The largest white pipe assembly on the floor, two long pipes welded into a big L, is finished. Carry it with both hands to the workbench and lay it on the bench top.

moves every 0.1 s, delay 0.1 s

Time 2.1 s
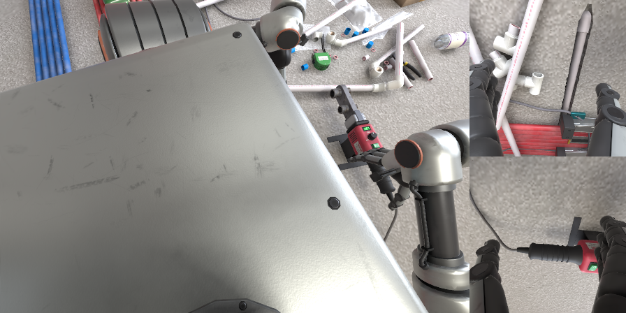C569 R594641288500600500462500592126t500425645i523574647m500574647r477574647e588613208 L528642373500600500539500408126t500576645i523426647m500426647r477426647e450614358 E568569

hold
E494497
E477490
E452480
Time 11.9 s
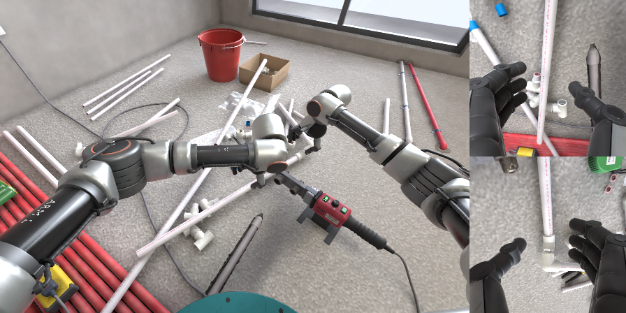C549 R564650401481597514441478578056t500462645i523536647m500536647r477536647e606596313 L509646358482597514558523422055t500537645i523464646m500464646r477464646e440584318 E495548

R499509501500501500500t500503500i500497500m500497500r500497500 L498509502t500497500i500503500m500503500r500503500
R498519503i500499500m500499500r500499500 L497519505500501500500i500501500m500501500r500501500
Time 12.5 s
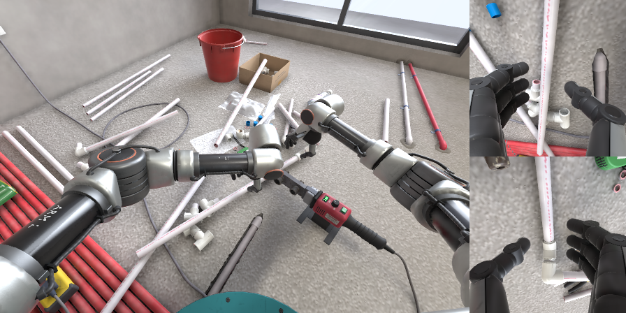C549 R563666403482597514443478579044t500469644i523531646m500531646r477531646e599601314 L507662362481597514557522421045t500531644i523468646m500468646r477468646e442590315 E495548

R496532506 L496532506
R496527505t500496501 L496527505
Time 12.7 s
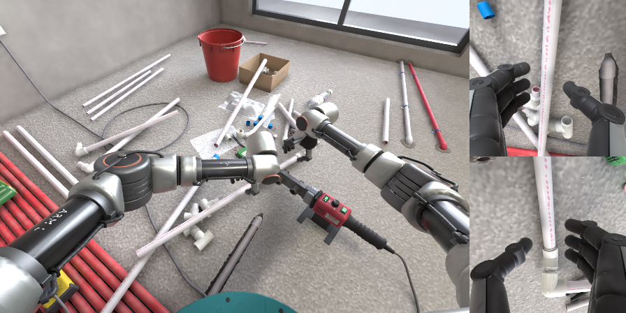C549 R562672404482597514443478579043t500470644i523531646m500531646r477531646e594603315 L506668363481597514557522421042t500529644i523470646m500470646r477470646e444594314 E495548

R497521504 L496522503
R497518502 L497518503
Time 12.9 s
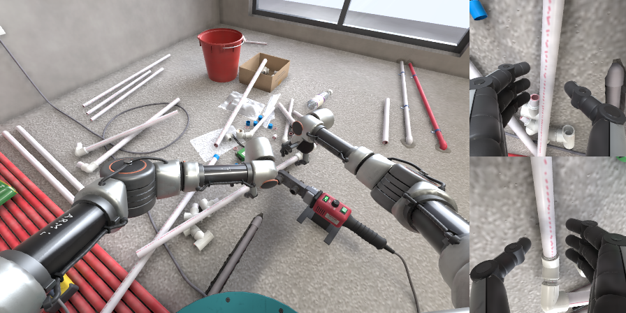C549 R561677405482597514443478579046t500468645i523532647m500532647r477532647e590604315 L505673364482597514557522421046t500532645i523469647m500469647r477469647e445596312 E495548

R497514502 L497515502
R498512502 L498512502
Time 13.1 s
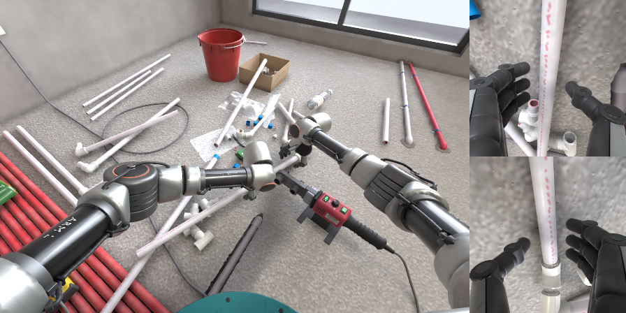C549 R560681406482597515443478579047t500467645i523532647m500532647r477532647e588604316 L504677364482597514557522421046t500533645i523469647m500469647r477469647e446598311 E495548

R499507501 L499506501
hold
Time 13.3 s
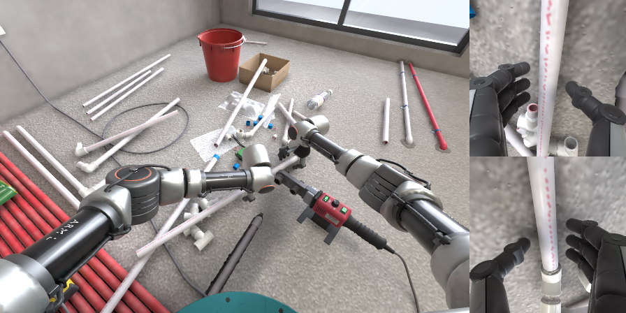C549 R560683406482597515443478579047t500467645i523532647m500532647r477532647e586605316 L504679365482597514557522421046t500533645i523469647m500469647r477469647e446598311 E495548

hold
hold
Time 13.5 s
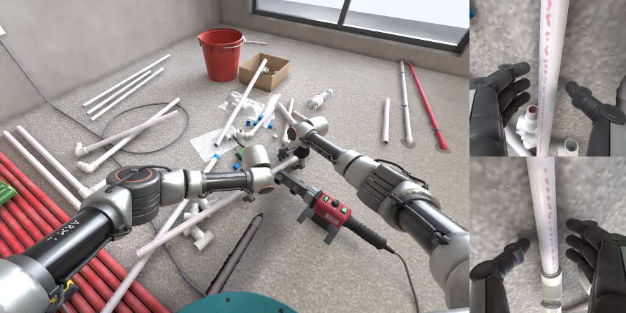C549 R560683406483597515443478579047t500467645i523532647m500532647r477532647e586605316 L504679365482597514557522421046t500533645i523469647m500469647r477469647e446598311 E495548

Rt500503500i500496500m500496500r500496500 Lt500498500i500503500m500503500r500503500
Rt500505500i500494500m500494500r500494500 Lt500495500i500506500m500506500r500506500
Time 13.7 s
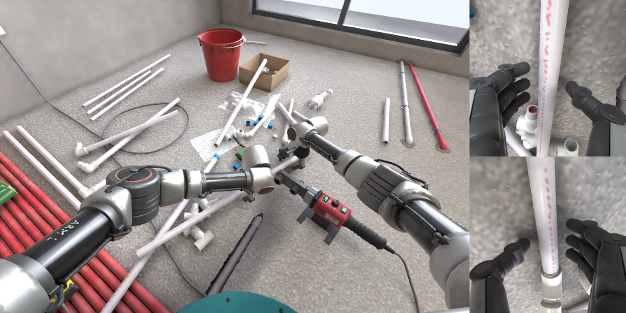C549 R560683406483597515443478579046t500467645i523531647m500531647r477531647e586605316 L504679365482597514557522421046t500533645i523469647m500469647r477469647e446598311 E495548

hold
Rt500505500i500494500m500494500r500494500 Lt500495500i500506500m500506500r500506500
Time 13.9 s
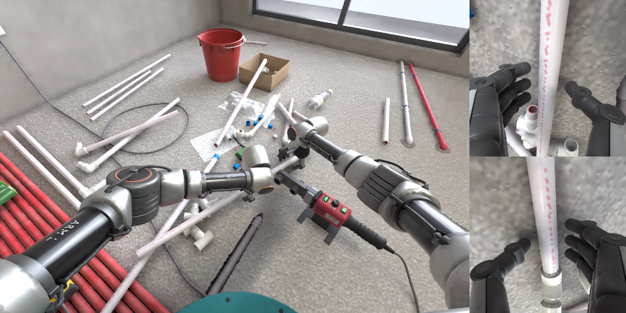C549 R560683406483597515443478579041t500470645i523528647m500528647r477528647e586605316 L504679365482597514557522421041t500531645i523472647m500472647r477472647e446598311 E495548

Rt500505500i500494500m500494500r500494500 Lt500495500i500506500m500506500r500506500
Rt500505500i500494500m500494500r500494500 Lt500495500i500506500m500506500r500506500
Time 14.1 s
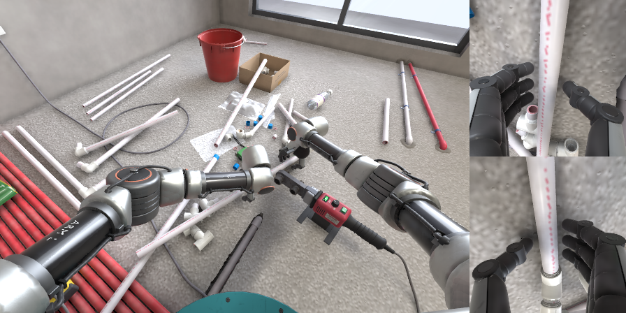C549 R560683406483597515443478579035t500472645i523525647m500525647r477525647e586605316 L504679365482597514557522421035t500528645i523475647m500475647r477475647e446598311 E495548

Rt500505500i500494500m500494500r500494500 Lt500495500i500506500m500506500r500506500
Rt500505500i500494500m500494500r500494500 Lt500496500i500506500m500506500r500506500
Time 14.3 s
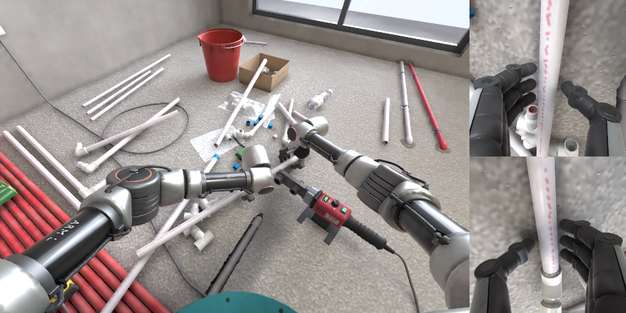C549 R560683406483597515443478579028t500476645i523521647m500521647r477521647e586605316 L504679365482597514557522421027t500525645i523480647m500480647r477480647e446598311 E495548

Rt500505500i500494500m500494500r500494500 Lt500496500i500506500m500506500r500506500
Rt500505500i500494499m500494499r500494499 Lt500496501i500506500m500506500r500506500
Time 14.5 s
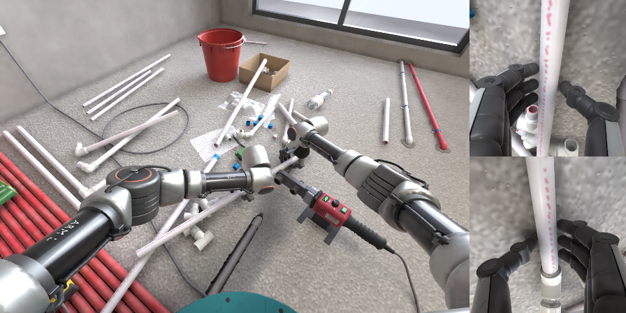C549 R560683406483597515443478579024t500477645i523519647m500519647r477519647e586605316 L504679365482597514557522421024t500523645i523482647m500482647r477482647e446598311 E495548

R500499500t500501499i500498499m500498499r500498499 Lt500500501i500501499m500501499r500501499
R500494500t500511496i500494498m500494498r500494498 L500494500t500489497i500505498m500505498r500505498
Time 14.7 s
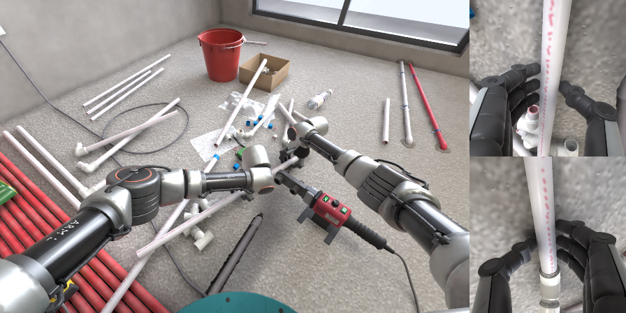C549 R560683406483597515443478579022t500478646i523517647m500517647r477517647e586605316 L504679365482597514557522421022t500523646i523484647m500484647r477484647e446598311 E495548

R500486500t500522491i500489496m500489496r500489496 L500487500t500479491i500510496m500510496r500510496e494491505
R500476500t500529486i500486494m500485494r500485494 L500477500t500471485i500515494m500514494r500514494
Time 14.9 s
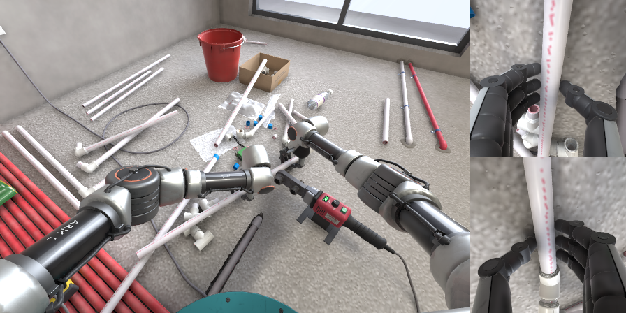C549 R560681406483597515443478579021t500478645i523517647m500517647r477517647e588604316 L504678365482597514557522421021t500523646i523484647m500484647r477484647e445597312 E495548

R500470500i500485494 L500468500t500473486m500515494r500514494
R500462500i500484494m500484494r500484494 L500461501t500473487i500517494m500516494r500516494
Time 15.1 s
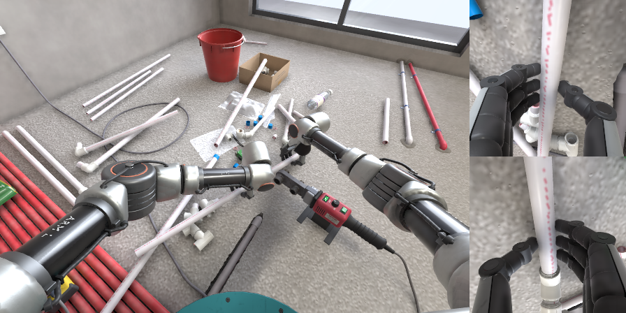C549 R560676406483597515443478579019t500480644i523517647m500517647r477517647e592603316 L504672364482597515557522421019t500520644i523484647m500484647r477484647e442594314 E495548

R500454501t500526488e518484502 L500455501500500500500t500474488m500517494e489479510
R499449500500501501500t500525488r500483493 L498451501t500475488i500517493e488475511
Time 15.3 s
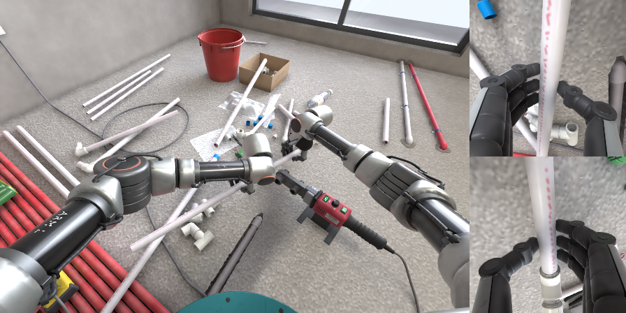C549 R560667406483597515443478579018t500481644i523517647m500517647r477517647e596600316 L504663365482597515557522421018t500520644i523483647m500483647r477484647e440589316 E495548

R497448498500502501500i500483493m500483493 L495450502500502500500r500517493e486475510
R495450494500506500500 L488451505499506500500e481475509
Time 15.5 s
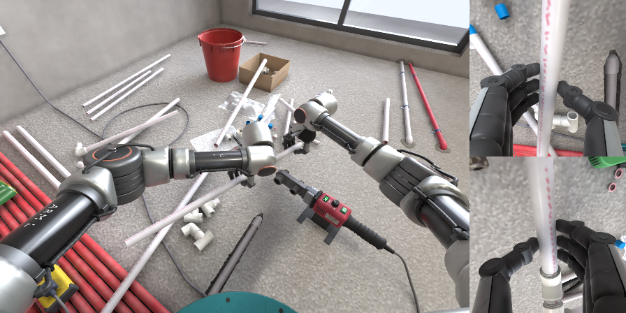C549 R560653406483597516444477580018t500481644i523517647m500517647r477517647e599596316 L503649365483597516556523420018t500520644i523483647m500484647r477484647e436584318 E495548

R492453488499510500500 L480454508499510500500e474475507
R488457485499512500500 L473458511500512500500e469476505
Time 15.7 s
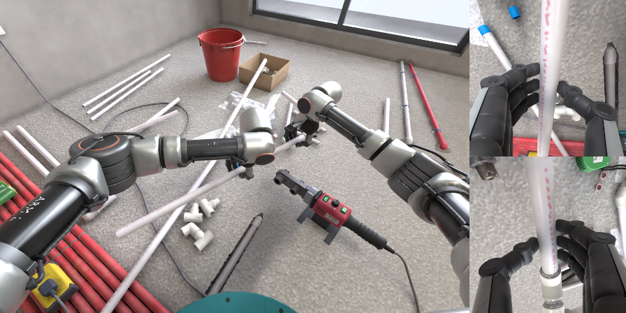C549 R559645404484597516448478583018t500481644i523517647m500517647r477517647e602594316 L500641366483597516552522417018t500520644i523483647m500484647r477484647e430578320 E495548

R484460483500514500500 L468462513500514500500e466476503
R478465480500515500500 L463467514499515499500
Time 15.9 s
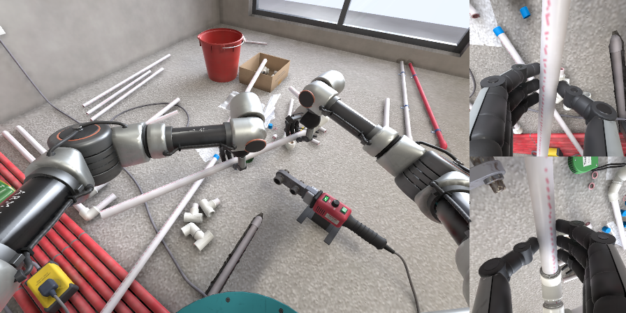C549 R555633399487597518459478589018t500481644i523517647m500517647r477517647e604593316 L491630369486597518541523412018t500520644i523484647m500484647r477484647e423573321 E495548

R474469478499516500500 L460470514499516499500
R470474476499517499500 L458475515500517500500
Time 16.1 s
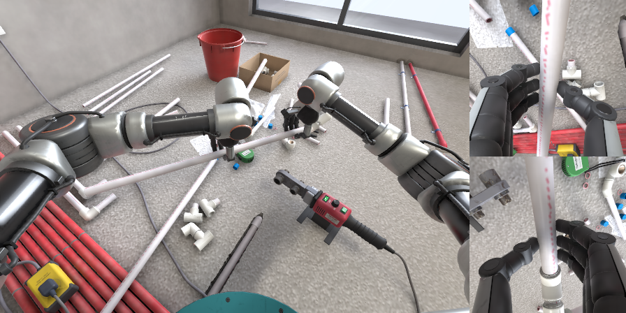C549 R551628396489597519467478592018t500481644i523517647m500517647r477517647e603593316 L485625372489598519533522408018t500520644i523484647m500484647r477484647e414569320 E495548

R467478475500518499500 L458480516500517500500
R465481475500518500500e490492509 L458483517499517499500
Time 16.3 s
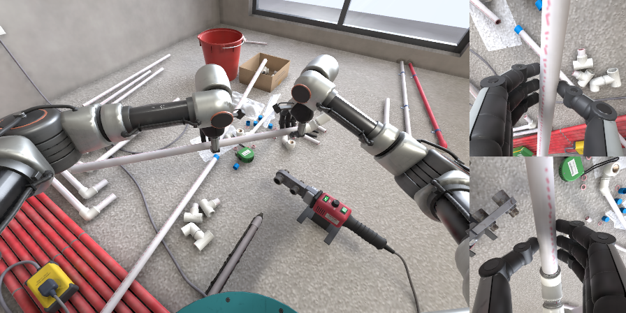C549 R544622390492598520480478596018t500481644i523517647m500517647r477517647e600594317 L476620375491597521520522405018t500520644i523484647m500484647r477484647e405566318 E495548

R463483475499517500500e494479513 L460485517499517499500
R463484474499517500500e492474515 L462486517500517500500
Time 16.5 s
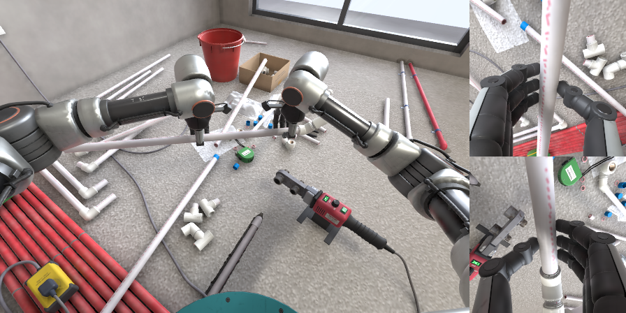C549 R536618385495598521493478597018t500481644i523517647m500517647r477517647e599590320 L466616379495598521507521402018t500520644i523484647m500484647r477484647e399564316 E495548

R462485474500518500500e488472516 L464487517500518499500
R460485475500518499500e483469518 L466487516500518499500
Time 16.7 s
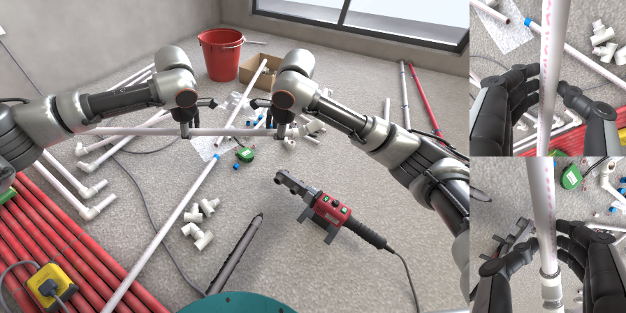C549 R526615377500598522510478597018t500481643i523517647m500517647r477517647e597584323 L456613384499598521490521403018t500520644i523484647m500484647r477484647e393562314 E495548

R459485475499517499500e477466519 L467488516501517499500
R458485475499517500500t500524489e472464518 L469487516501517499500
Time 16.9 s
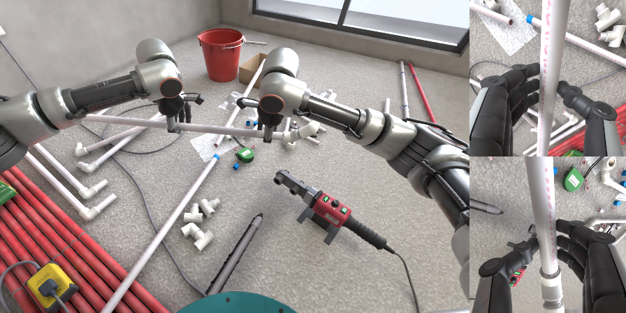C549 R517611372504598521522479595018t500481643i523517647m500517647r477517647e592576327 L449610388503598521478521405018t500520644i523484647m500484647r477484647e389561312 E495548

R456484476500518500500e469462516 L470486516500517500500
R455485477500517500500e463457515 L471487515500517500500
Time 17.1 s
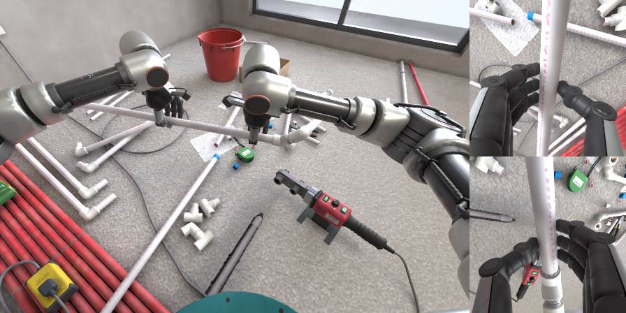C549 R510609368506598520532479592018t500481644i523517647m500517647r477517647e585568331 L444608390505598521468521408018t500520644i523484647m500484647r477484647e387559311 E495548

R455485478500516500500e459455512 L473488514500517499500
R455484479500516500500e456456507 L474487513500516499500e498498499
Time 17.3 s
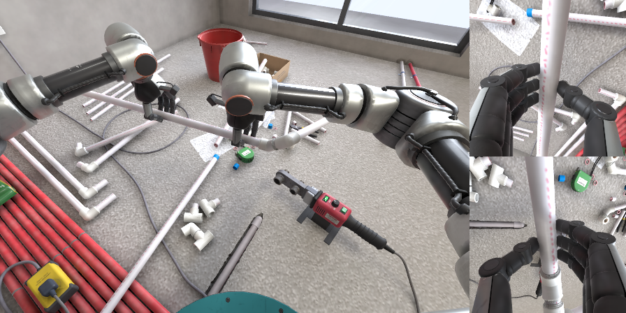C549 R498605361510598519546478586018t500481644i523517647m500517647r477517647e576557334 L436604394509598519454521414018t500520644i523483647m500484647r477484647e386557310 E495548

R454484480500515500500e454465503 L475486511501515500500e496490497
R454485482500514500500e452468499 L475488510501514500500
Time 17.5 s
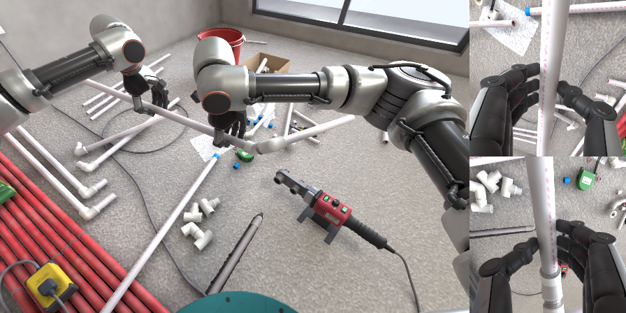C548 R488602357512598518556478580018t500481644i523517647m500517647r477517647e566550335 L430602397512598518444522420018t500520644i523484647m500484647r477484647e385556310 E495548

R454486483500514499500e450477496 L475488509500513499500
R454485484500513499500e450484493 L475487507500512499500
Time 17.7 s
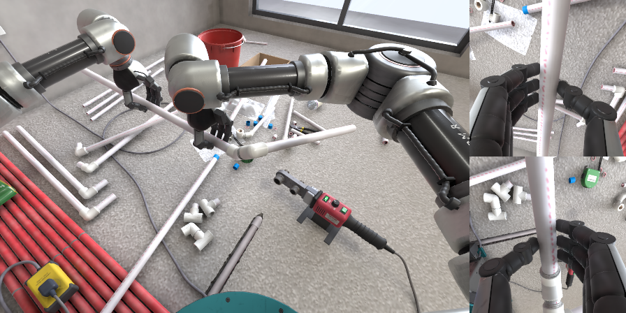C549 R480599354514598517563478575018t500481644i523517647m500517647r477517647e554544334 L426599399514598517438522425018t500520644i523484647m500484647r477484647e385553310 E495548

R456486486500511500500e454477489 L476487506500512500500
R461488489501509500500e459481488 L478489505500510500500t500475489i500518493m500518493
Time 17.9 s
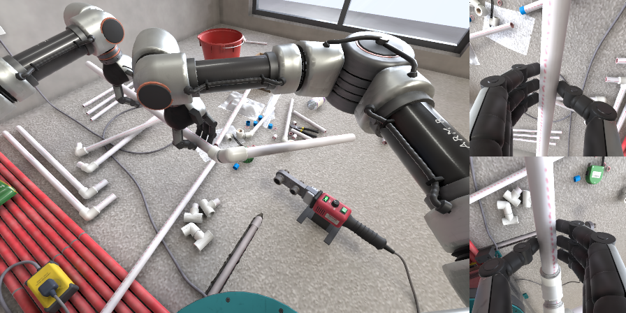C549 R468596350517598514571478567018t500481644i523517647m500517647r477517647e543539331 L419596400517598515429522433018t500520644i523484647m500484647r477484647e386552310 E495548

R466488491501508500500e464490488 L481489503501507500500
R472491492500506500500e470494489 L483492502500506500500
